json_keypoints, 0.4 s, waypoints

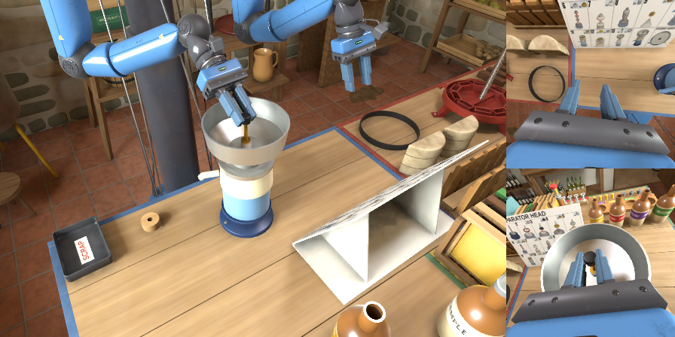R 446 -2 330, 84 8 -54, 9 -100 -1, 21. L 434 344 302, 32 12 -94, -13 -98 -17, 39. Base. Camera 987 -316 776, -61 38 -69, 52 85 1
{"right": {"points": [345.4, -12.2, 394.9, 443.8, 18.1, 330.0, 447.6, -23.0, 329.6]}, "left": {"points": [394.9, 329.9, 414.2, 429.9, 315.7, 296.6, 437.4, 373.2, 306.6]}, "base": [0.0, 0.0, 0.000]}

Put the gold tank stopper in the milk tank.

{"right": {"points": [344.9, -13.0, 394.6, 442.8, 23.2, 329.7, 447.7, -29.8, 329.3]}, "base": [0.2, -0.1, 0.000]}
